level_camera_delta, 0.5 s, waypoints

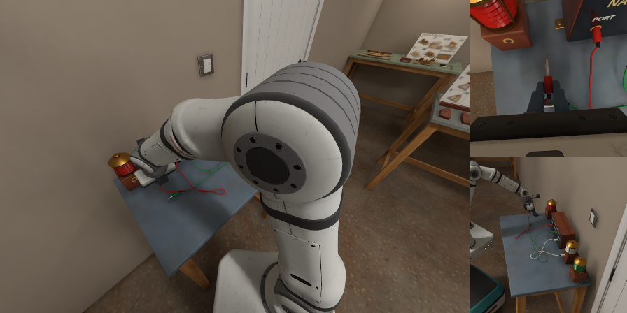R -285 480 361, -30 89 33, 73 0 68, 13. Base. Camera 564, 0 70 71, 100 0 0

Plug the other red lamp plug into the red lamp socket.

R430527472499495500487 B500500500
